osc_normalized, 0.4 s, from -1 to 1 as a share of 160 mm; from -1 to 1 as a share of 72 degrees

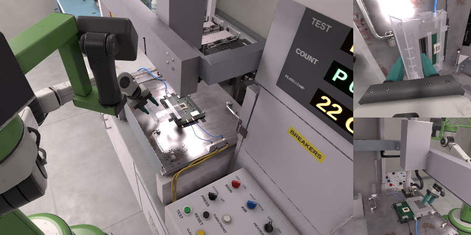R 346 607 56, 38 37 -85, 60 60 53, 46. Camera 672 -125 813, -19 67 -72, 96 29 2

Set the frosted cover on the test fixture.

[0.357, 0.196, -0.006, 0.011, -0.019, -0.002, 0.22]
